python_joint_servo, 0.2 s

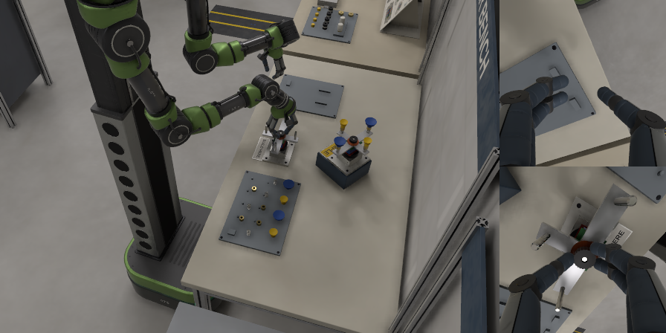R joints -55 8 85 -13 -56 -160, 391 177 118, 0 -1 -100, -79 -62 0, 21, tips 0 -19 146, 12 18 147, -12 20 147. L joints 46 -9 104 -40 -105 -81, 246 488 120, 0 0 -100, -89 46 0, 36, tips 0 27 145, 12 -26 147, -12 -26 146. Torso joints 842. Base. Camera 709 -1020 1374, -22 61 -76, 94 35 1
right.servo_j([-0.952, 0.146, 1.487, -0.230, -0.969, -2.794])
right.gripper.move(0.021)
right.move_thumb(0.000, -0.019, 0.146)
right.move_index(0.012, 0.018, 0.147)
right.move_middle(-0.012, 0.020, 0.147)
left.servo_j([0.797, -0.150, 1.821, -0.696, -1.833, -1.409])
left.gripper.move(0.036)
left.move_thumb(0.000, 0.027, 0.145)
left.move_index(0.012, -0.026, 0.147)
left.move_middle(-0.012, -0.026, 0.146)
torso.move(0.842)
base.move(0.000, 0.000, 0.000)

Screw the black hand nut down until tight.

right.servo_j([-0.977, 0.162, 1.464, -0.388, -1.036, -2.513])
right.gripper.move(0.005)
right.move_thumb(0.000, -0.012, 0.143)
right.move_index(0.012, 0.011, 0.145)
right.move_middle(-0.012, 0.011, 0.145)
left.servo_j([0.796, -0.149, 1.820, -0.696, -1.833, -1.409])
